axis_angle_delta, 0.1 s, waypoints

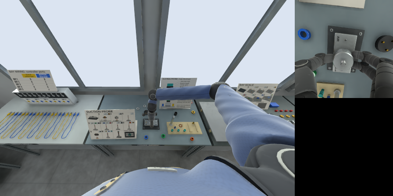R 600 -126 51, 0 1 -100, 99 -11 0, 42, tips 0 -36 161, 15 29 159, -15 29 160. Base. Head -9 48. Camera 135 -19 946, 66 -10 -75, -16 -99 0

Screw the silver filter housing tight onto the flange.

position: -0.2 -0.1 0.1; rotation: 0.01 0.04 -1.00 2.5; gripper: 2.7; thumb: 0.0 0.3 -0.1; index: 0.0 -0.3 -0.1; middle: 0.0 -0.4 -0.1
base: 0.0 0.0 0.0
head: 0.2 0.0
